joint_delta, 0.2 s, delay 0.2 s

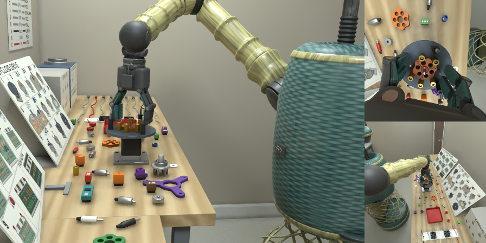R joints 143 44 47 124 -61 -70 -2, 584 -179 124, 1 0 -100, -89 46 -1, 83. Torso joints 449. Camera 668 894 375, -21 -95 -23, -98 20 5

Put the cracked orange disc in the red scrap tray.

R497499497502496505502500
